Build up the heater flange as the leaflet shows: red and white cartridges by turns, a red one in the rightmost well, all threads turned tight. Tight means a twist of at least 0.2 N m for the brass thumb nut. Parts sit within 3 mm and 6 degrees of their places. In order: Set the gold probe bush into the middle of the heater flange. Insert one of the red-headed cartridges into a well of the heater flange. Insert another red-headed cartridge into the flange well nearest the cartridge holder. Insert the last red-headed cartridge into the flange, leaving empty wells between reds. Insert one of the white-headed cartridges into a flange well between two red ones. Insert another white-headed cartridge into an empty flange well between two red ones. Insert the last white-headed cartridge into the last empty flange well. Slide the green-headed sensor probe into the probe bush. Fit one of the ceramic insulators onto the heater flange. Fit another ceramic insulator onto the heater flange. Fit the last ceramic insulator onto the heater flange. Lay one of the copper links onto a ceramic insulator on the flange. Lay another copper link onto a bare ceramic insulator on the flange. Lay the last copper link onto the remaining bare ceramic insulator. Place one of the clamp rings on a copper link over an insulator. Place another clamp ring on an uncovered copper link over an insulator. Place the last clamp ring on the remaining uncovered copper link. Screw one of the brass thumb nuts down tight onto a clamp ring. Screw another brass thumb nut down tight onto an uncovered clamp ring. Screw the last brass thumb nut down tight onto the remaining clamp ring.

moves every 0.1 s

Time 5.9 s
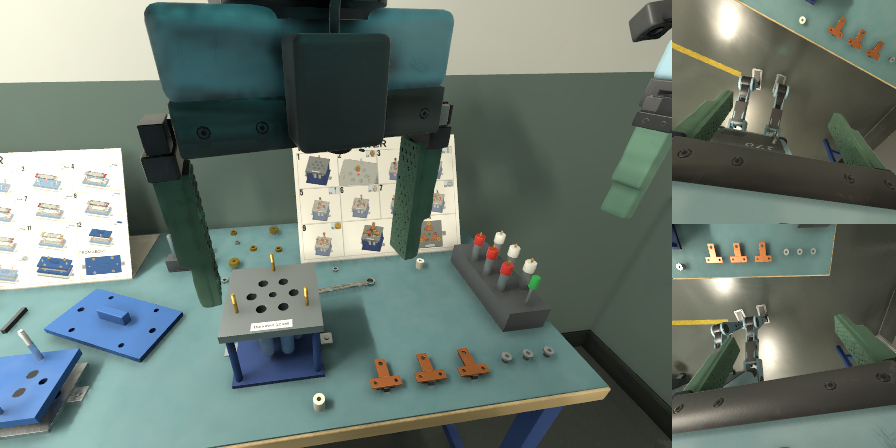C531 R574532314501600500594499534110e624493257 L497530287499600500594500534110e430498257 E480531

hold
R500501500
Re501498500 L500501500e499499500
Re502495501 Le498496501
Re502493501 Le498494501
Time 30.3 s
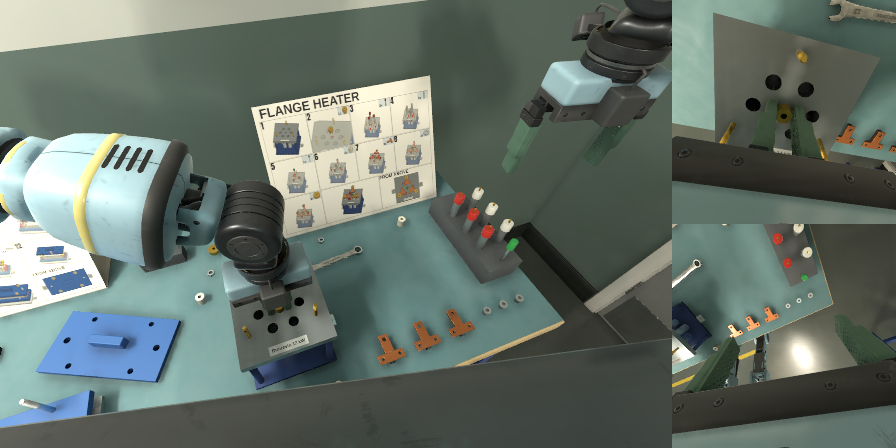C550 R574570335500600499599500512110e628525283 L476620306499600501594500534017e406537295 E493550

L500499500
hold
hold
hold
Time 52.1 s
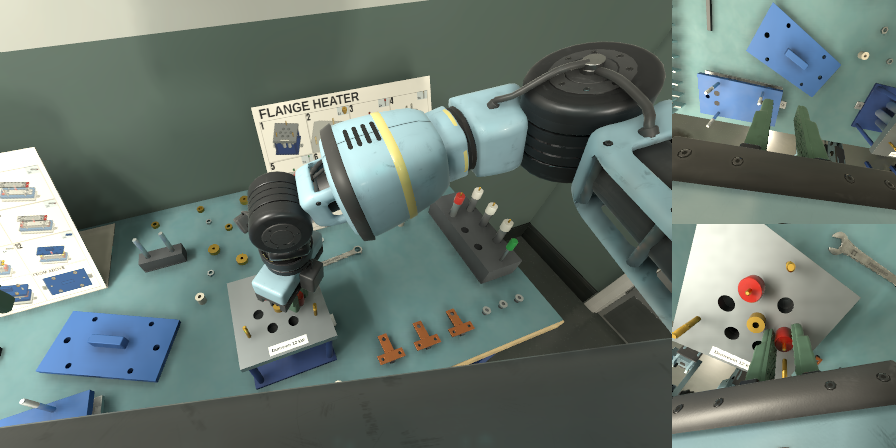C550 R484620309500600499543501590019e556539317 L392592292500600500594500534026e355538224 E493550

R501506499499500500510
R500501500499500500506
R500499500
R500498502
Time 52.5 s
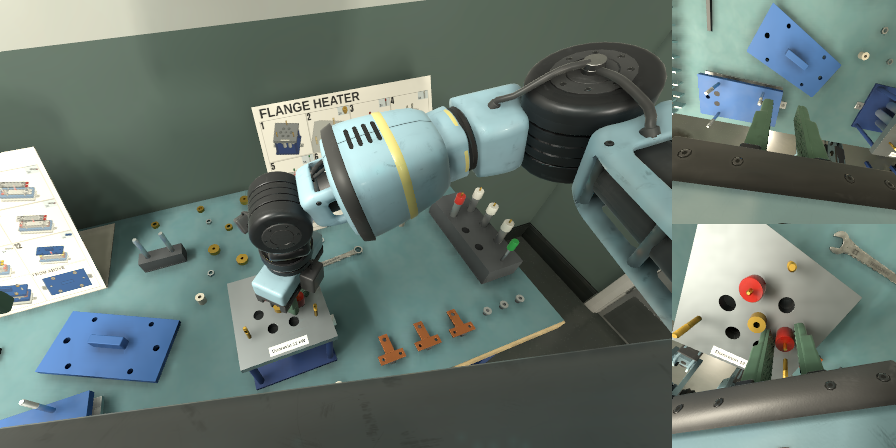C550 R485620308500600498543502590025e556539317 L392592291500600500594500534026e355538224 E493550

R500491500
R500485500
R500486500
R500492499
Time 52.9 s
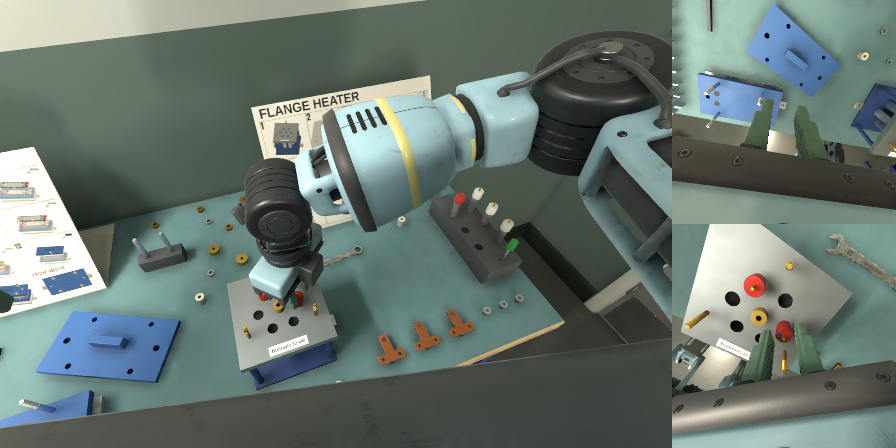C550 R485615308500600498543502590025e557537317 L392592292500600501594500534026e355538224 E493550

R500497500
hold
hold
R500500500
R500500500500500500487
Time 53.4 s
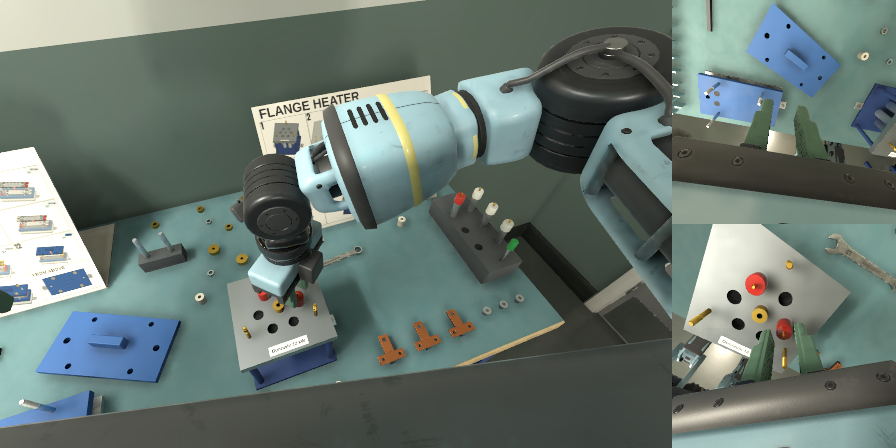C550 R485614308500600498543502590025e557536316 L392592292500600500594500534026e355538224 E493550

hold
hold
hold
R500501500
R500503500
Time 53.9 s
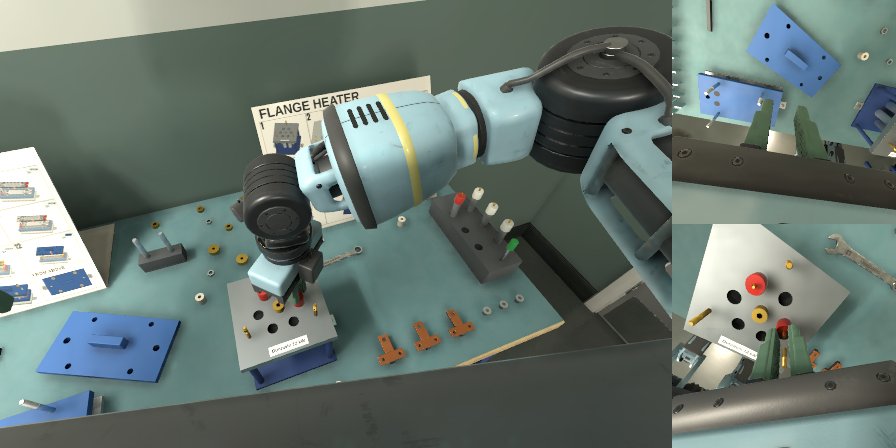C550 R485614308500600498543502590012e557536316 L392592292500600500594500534026e355538224 E493550

R500505500
R500508500
R500510500
R500513500
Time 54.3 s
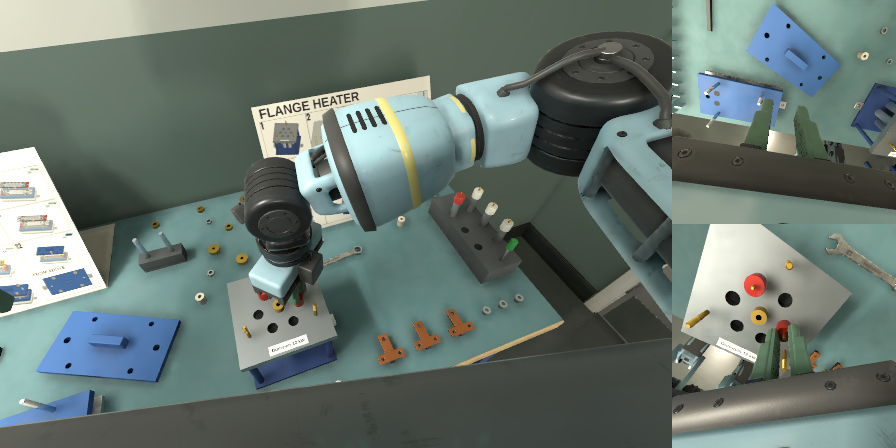C550 R484616309500600498543502590012e557537317 L392592292500600501594500534026e355538224 E493550

R500515500
R500516500
hold
hold
R500515500
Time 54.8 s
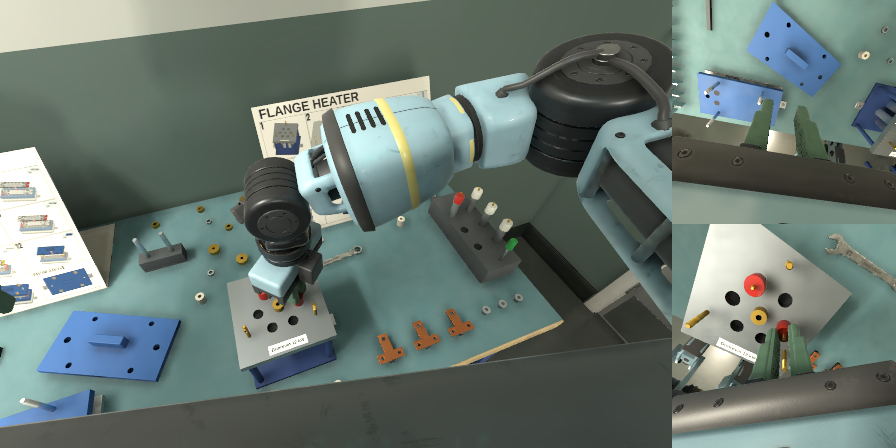C550 R484616309500600498543502590012e557538317 L392592292500600500594500534026e355539225 E493550

R500508500
R500500500
R500499500e500495499
Re499495499
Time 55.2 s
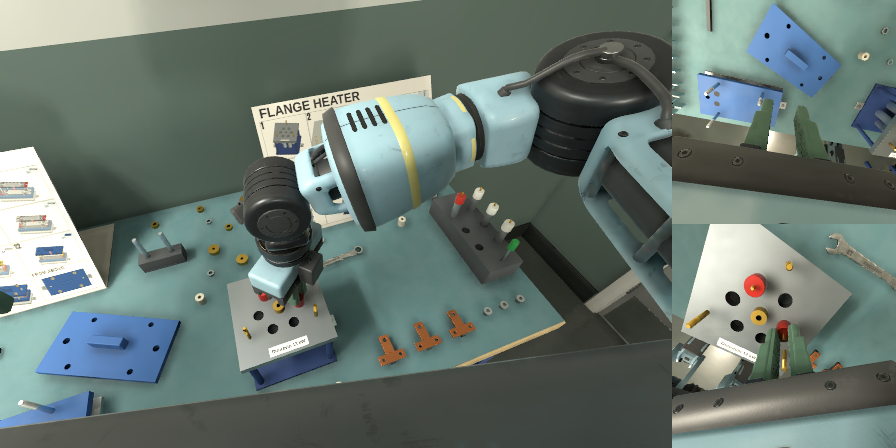C550 R485615308500600498543502590012e557537316 L392592291500600500594500534026e355538224 E493550

R500499499
hold
R500500500500500500513
hold
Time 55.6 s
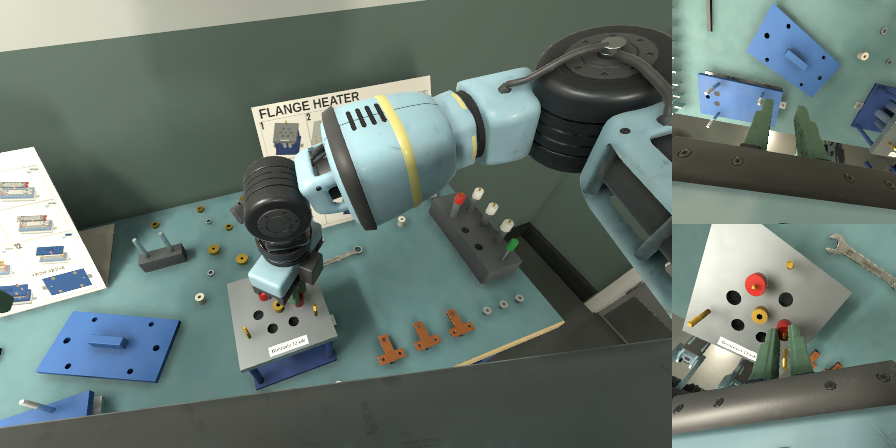C550 R484615308500600498543502590012e557536316 L392591292500600501594500534026e355538224 E493550

hold
hold
hold
R500503500
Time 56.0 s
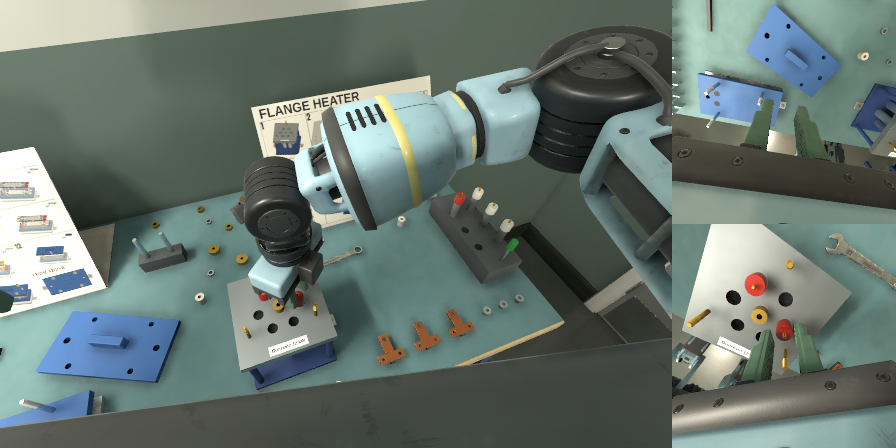C550 R484615308500600498543502590025e557536316 L392592292500600501594500534026e355538224 E493550

R500506500
R500509500
R500509500
R500507500
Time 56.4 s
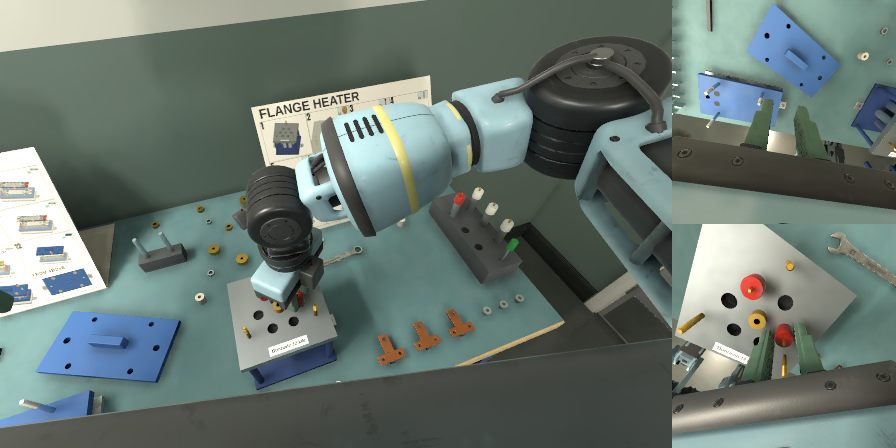C550 R485619308500600498543502590025e557538317 L392592292500600500594500534026e355538224 E493550

R500505500
hold
hold
hold
R500500500500500500475
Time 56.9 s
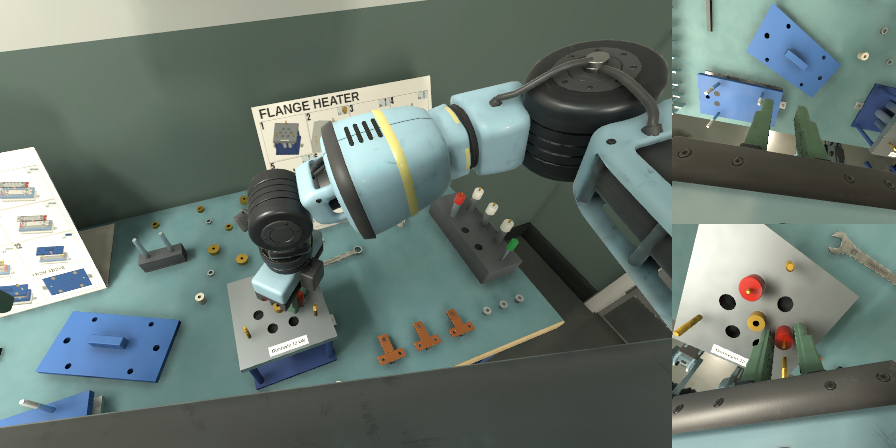C550 R485619308500600498543502590025e556539317 L392592292500600500594500534026e355538224 E493550

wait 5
R500499500
hold
hold
R500499500500500500515
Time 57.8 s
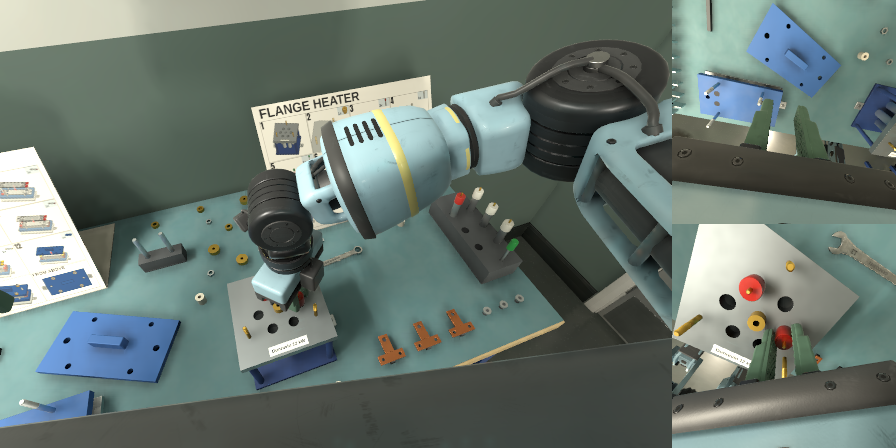C550 R485619308500600498543502590019e556539317 L392592292500600500594500534026e355538224 E493550

hold
R500499500
hold
R500492500
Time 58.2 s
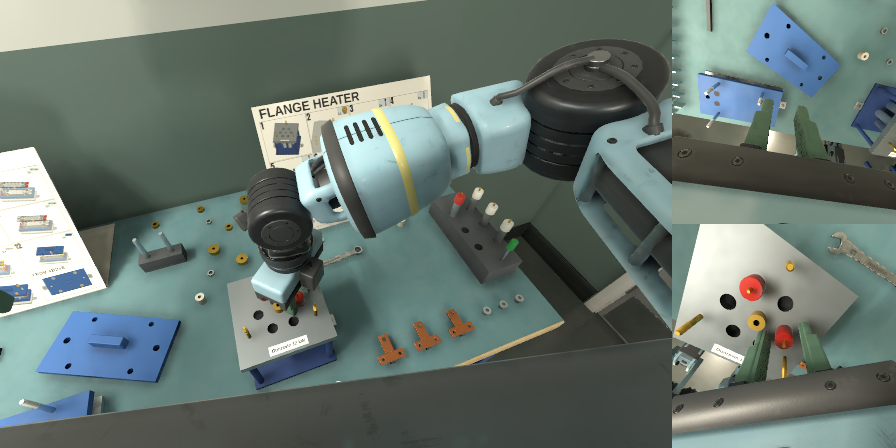C550 R485619309500600498543502590034e556539317 L392592292500600500594500534026e355538224 E493550

R501476501500501500500
R510470508500504500500
R525477519500510500500
R539487529500516500500e540489498
